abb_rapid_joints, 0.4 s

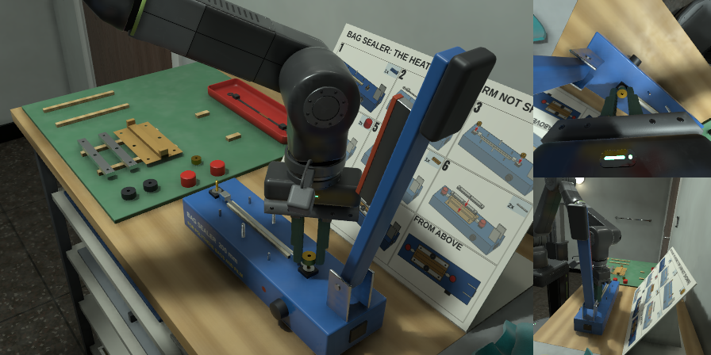R joints -65 53 61 0 65 -74, 381 541 90, 0 1 -100, -65 -76 0, 17. Torso joints 472. Base. Camera 816 198 571, -70 45 -55, 53 85 1
MoveAbsJ [-65.2,53.3,61.0,0.3,65.2,-74.3], vmax, fine, tool0;
g_MoveTo 17.4;
Set_torso [472.1];
Set_base [0.0,0.0,0.0];

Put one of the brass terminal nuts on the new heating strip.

MoveAbsJ [-65.2,53.7,61.2,0.3,64.7,-74.3], vmax, fine, tool0;
g_MoveTo 0.0;
